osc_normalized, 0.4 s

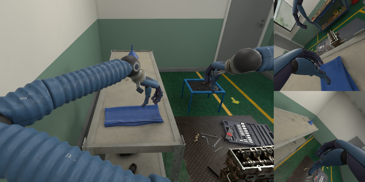R 575 49 1217, 27 2 -96, 96 8 27, 48, tips 15 10 144, 23 73 142, 6 73 142, -10 73 137. L 551 340 1134, 9 2 -100, -40 92 -2, 48, tips 15 -10 144, 23 -73 142, 6 -73 142, -10 -73 137. Camera -133 423 1616, 86 -3 -52, -3 -100 0

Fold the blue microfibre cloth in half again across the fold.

[0.108, -0.399, 0.018, -0.010, 0.081, 0.017, 0.18, 0.000, 0.000, 0.000, 0.000, 0.000, 0.000, 0.000, 0.000, 0.000, 0.000, 0.000, 0.000, 0.077, -0.230, -0.117, 0.123, 0.137, -0.387, 0.18, 0.000, 0.000, 0.000, 0.000, 0.000, 0.000, 0.000, 0.000, 0.000, 0.000, 0.000, 0.000]
